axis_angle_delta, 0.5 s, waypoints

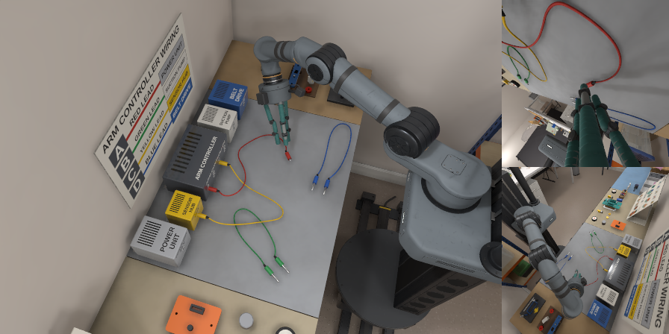R 543 -136 866, -37 52 -77, 45 -63 -63, 26. Camera 413 615 1963, 16 -48 -86, -95 -30 -1

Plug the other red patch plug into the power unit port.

position: -0.3 -0.6 -1.8; rotation: 0.00 0.00 1.00 2.5
